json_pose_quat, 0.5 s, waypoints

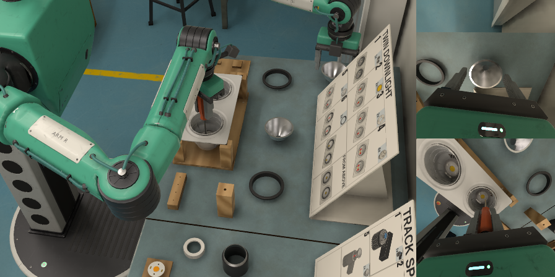R 491 -58 946, 0 1 -100, 81 -59 -1, 25. L 807 251 852, 0 0 -100, 98 -17 0, 87. Base. Camera 738 -957 1868, -18 65 -74, 98 19 -6
{"right": {"position": [0.491, -0.058, 0.946], "rotation": [0.004, -0.891, -0.454, -0.001], "gripper": 0.025}, "left": {"position": [0.807, 0.251, 0.852], "rotation": [0.000, -0.766, -0.643, 0.000], "gripper": 0.087}, "base": [0.000, 0.000, 0.000]}

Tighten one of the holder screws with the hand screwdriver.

{"right": {"position": [0.491, -0.059, 0.945], "rotation": [0.004, -0.916, -0.402, -0.001], "gripper": 0.000}}
